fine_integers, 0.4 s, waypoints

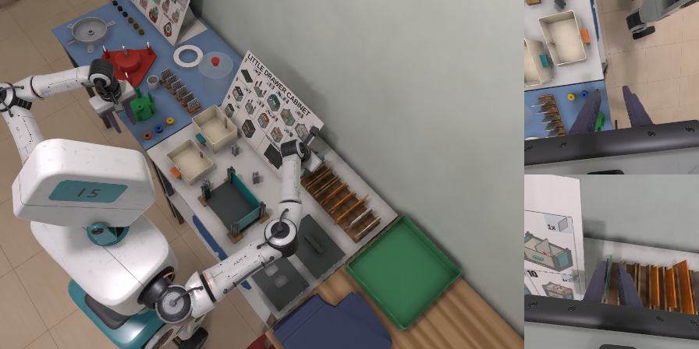R 754 -199 134, 60 -11 -79, -19 -98 0, 22. L 350 340 247, 0 0 -100, -98 18 0, 44. Base. Camera 30 -464 1402, 37 26 -89, 65 -76 5
75361,-19921,13419,29068,-2774,9883,2179,34973,33995,24667,20057,-24175,19,4409,0,0,0

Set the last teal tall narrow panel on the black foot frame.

75272,-19589,7838,29048,-2620,9988,2179,34954,33994,24669,20067,-24175,14,4409,1,1,2
